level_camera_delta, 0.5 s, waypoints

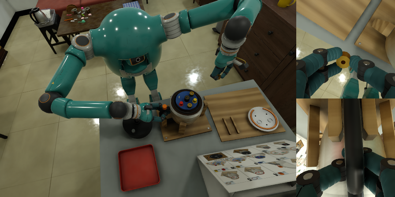R 16 654 322, 83 54 15, -18 0 98, 0, tips 0 8 140, 12 3 143, -12 1 143. L 251 548 443, 4 100 3, -80 5 -60, 8, tips 0 12 145, 12 -12 146, -12 -12 146. Base. Camera 784, -9 84 53, 99 11 0

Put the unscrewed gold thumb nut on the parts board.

R497499499t500526476i500480488m500479487 L536625518501549500492t500490495i500508497m500509497 B500500500
